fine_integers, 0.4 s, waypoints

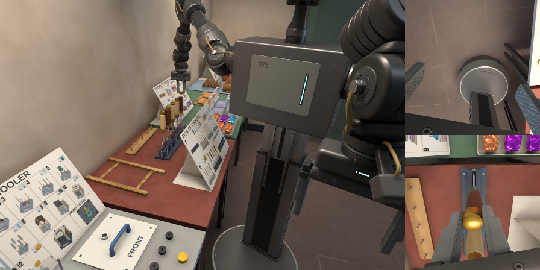R -190 -666 285, -1 0 -100, -52 86 0, 24. L 582 252 465, 0 0 -100, 0 -100 0, 110. Camera 917 219 747, -74 -48 -47, -56 83 3
-18990,-66590,28512,8422,-30183,-1,2389,58163,25184,46465,-31415,0,11,11000

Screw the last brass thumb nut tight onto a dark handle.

-17813,-65901,28271,8400,-30196,4,19,58108,25176,46502,-31417,2,3,11000
